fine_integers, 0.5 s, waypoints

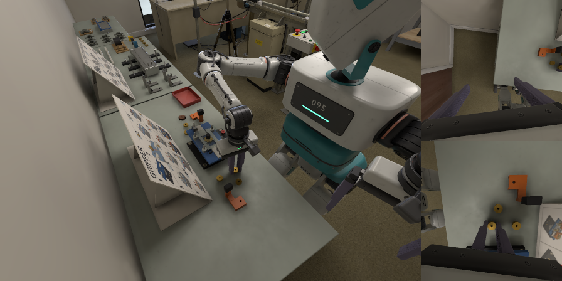R 403 -76 17, 0 0 -100, 98 -19 0, 22. L 346 293 207, 0 0 -100, 23 -97 0, 128. Base. Camera 684 266 651, -32 -60 -73, -85 52 -5
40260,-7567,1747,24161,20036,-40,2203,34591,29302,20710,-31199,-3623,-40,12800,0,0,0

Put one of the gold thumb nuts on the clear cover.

40301,-7689,6478,20504,23767,4,50,34589,29303,20710,-31199,-3624,-41,12800,-14,-1,1
